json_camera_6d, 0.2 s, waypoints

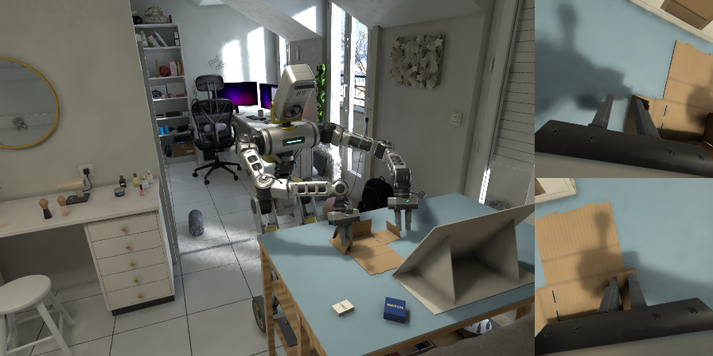R 302 244 1251, 13 99 0, -95 12 -30, 16. L 546 199 1324, 1 100 -3, -94 0 -35, 35. Base. Camera 724, -6 -93 -35
{"right": {"position": [0.302, 0.244, 1.251], "rotation": [0.297, -0.039, -0.954, -0.946, 0.120, -0.300], "gripper": 0.016}, "left": {"position": [0.546, 0.199, 1.324], "rotation": [0.346, -0.037, -0.937, -0.938, 0.002, -0.346], "gripper": 0.035}, "base": [0.000, 0.000, 0.000]}

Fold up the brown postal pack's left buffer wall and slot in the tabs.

{"right": {"position": [0.303, 0.252, 1.254], "rotation": [0.293, -0.033, -0.956, -0.946, 0.133, -0.295], "gripper": 0.000}, "left": {"position": [0.510, 0.187, 1.305], "rotation": [0.362, -0.031, -0.932, -0.931, -0.068, -0.359], "gripper": 0.036}, "base": [0.000, 0.000, 0.001]}
